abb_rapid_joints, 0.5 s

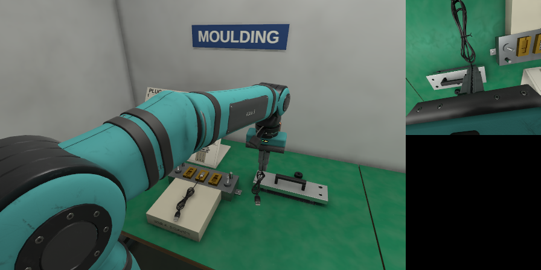R joints 32 -13 114 0 78 -15, 452 -250 943, 0 -1 -100, 30 95 -1, 2. Base. Camera -141 -118 1382, 87 8 -48, 8 -100 -3
MoveAbsJ [32.4,-12.6,113.8,-0.2,78.3,-14.9], vmax, fine, tool0;
g_MoveTo 1.6;
Set_base [0.0,0.0,0.0];

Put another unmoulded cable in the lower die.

MoveAbsJ [22.0,-17.1,117.6,0.1,79.2,-3.3], vmax, fine, tool0;
g_MoveTo 0.0;
Set_base [0.1,0.0,0.0];
